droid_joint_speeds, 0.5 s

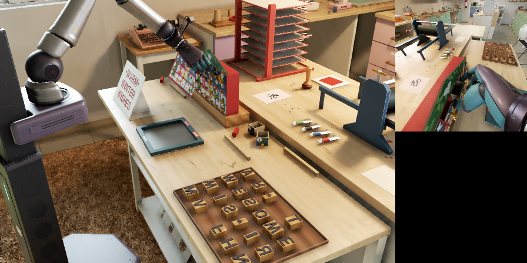R joints -1 44 2 87 -68 53 167, 670 -127 215, 57 -17 -80, -27 -96 1, 34, tips 14 13 124, 15 81 125, 6 44 70, -10 41 61, -22 41 54. Torso joints 745. Base. Camera -396 -1256 788, 58 66 -49, 74 -67 -3

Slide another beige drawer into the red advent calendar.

[-0.05, -0.08, -0.02, 0.16, -0.03, -0.01, 0.10, 0.70, 0.001, 0.011, 0.000, 0.000, -0.008, 0.000, 0.000, 0.000, 0.003, 0.000, -0.001, 0.004, 0.002, -0.004, 0.009, 0.000, 0.000, 0.000, 0.000]
